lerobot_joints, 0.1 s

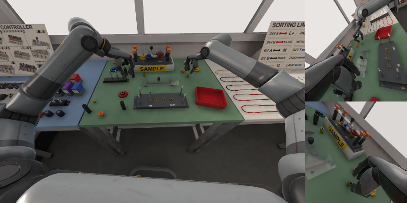R joints 65 58 -56 85 77 -58 11, 714 -203 861, -1 0 -100, 88 48 -1, 21, tips 17 28 123, 25 66 125, 6 65 124, -13 40 67. L joints 41 59 -18 119 81 -81 9, 551 157 942, -4 -6 -100, -69 72 -2, 14, tips 17 -32 123, 25 -62 125, 6 -62 124, -13 -40 67. Torso joints 502. Base. Camera 126 4 1251, 62 4 -78, 6 -100 0
{"right_j1.pos": 65.3, "right_j2.pos": 58.0, "right_j3.pos": -56.1, "right_j4.pos": 84.9, "right_j5.pos": 76.9, "right_j6.pos": -58.2, "right_j7.pos": 11.2, "right_grip.pos": 22, "right_thumb_x.pos": 16.7, "right_thumb_y.pos": 28.0, "right_thumb_z.pos": 123.4, "right_index_x.pos": 25.2, "right_index_y.pos": 65.6, "right_index_z.pos": 124.9, "right_middle_x.pos": 5.6, "right_middle_y.pos": 65.1, "right_middle_z.pos": 124.4, "right_ring_x.pos": -13.1, "right_ring_y.pos": 40.0, "right_ring_z.pos": 66.9, "left_j1.pos": 41.3, "left_j2.pos": 59.4, "left_j3.pos": -18.2, "left_j4.pos": 119.0, "left_j5.pos": 81.2, "left_j6.pos": -81.4, "left_j7.pos": 9.0, "left_grip.pos": 14, "left_thumb_x.pos": 16.7, "left_thumb_y.pos": -31.9, "left_thumb_z.pos": 123.3, "left_index_x.pos": 24.9, "left_index_y.pos": -62.5, "left_index_z.pos": 124.8, "left_middle_x.pos": 5.6, "left_middle_y.pos": -62.1, "left_middle_z.pos": 124.2, "left_ring_x.pos": -13.1, "left_ring_y.pos": -40.1, "left_ring_z.pos": 66.6, "t1.pos": 502.3, "forward.pos": 0.0, "left.pos": 0.0, "turn_left.pos": 0.0}

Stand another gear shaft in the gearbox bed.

{"right_j1.pos": 65.4, "right_j2.pos": 58.0, "right_j3.pos": -56.1, "right_j4.pos": 84.9, "right_j5.pos": 76.9, "right_j6.pos": -58.2, "right_j7.pos": 11.2, "right_grip.pos": 22, "right_thumb_x.pos": 16.5, "right_thumb_y.pos": 27.7, "right_thumb_z.pos": 123.2, "right_index_x.pos": 24.9, "right_index_y.pos": 65.4, "right_index_z.pos": 124.6, "right_middle_x.pos": 5.6, "right_middle_y.pos": 64.8, "right_middle_z.pos": 124.1, "right_ring_x.pos": -13.2, "right_ring_y.pos": 40.2, "right_ring_z.pos": 67.1, "left_j1.pos": 41.3, "left_j2.pos": 61.9, "left_j3.pos": -17.8, "left_j4.pos": 114.9, "left_j5.pos": 77.3, "left_j6.pos": -81.2, "left_j7.pos": 12.1, "left_grip.pos": 15, "left_thumb_x.pos": 16.4, "left_thumb_y.pos": -32.5, "left_thumb_z.pos": 123.0, "left_index_x.pos": 25.0, "left_index_y.pos": -62.4, "left_index_z.pos": 124.8, "left_middle_x.pos": 5.6, "left_middle_y.pos": -62.0, "left_middle_z.pos": 124.2, "left_ring_x.pos": -13.2, "left_ring_y.pos": -40.1, "left_ring_z.pos": 66.7, "t1.pos": 502.3, "forward.pos": 0.0, "left.pos": 0.0, "turn_left.pos": 0.0}
